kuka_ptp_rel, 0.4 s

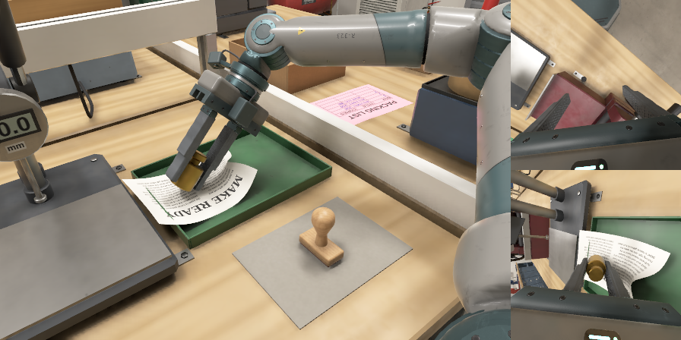R joints 53 112 -58 100 -37 63 23, 426 -603 43, 49 51 -71, -49 -51 -70, 40. L joints 124 -19 -121 15 138 -111 34, 678 -80 245, 0 0 -100, 0 100 0, 128. Torso joints 519. Camera 213 -121 409, 16 -81 -57, -98 -17 -3

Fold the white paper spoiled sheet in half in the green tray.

R: PTP_REL {A1 -0.01, A2 -0.27, A3 -0.80, A4 -0.03, A5 0.19, A6 -0.61, A7 -0.57}
R: GRIP(25.5)
L: PTP_REL {A1 -0.23, A2 -0.36, A3 -0.10, A4 -0.88, A5 -0.10, A6 -0.36, A7 -0.33}
